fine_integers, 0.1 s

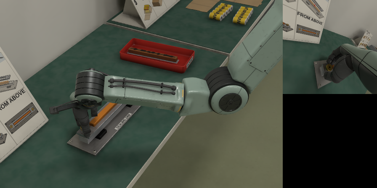R 539 406 926, 0 0 -100, 90 -43 0, 38, tips 19 29 149, 31 84 150, 8 88 150, -13 48 79. Camera -263 870 1737, 60 -52 -61, -68 -74 -4
53891,40572,92554,26551,16725,-1,3798,1891,2900,14859,3080,8376,15043,817,8838,15005,-1332,4813,7904

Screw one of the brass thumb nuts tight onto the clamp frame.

53929,40433,92439,24489,19619,3,3947,1894,2822,14860,3078,8408,15042,817,8838,15106,-1331,4829,7994
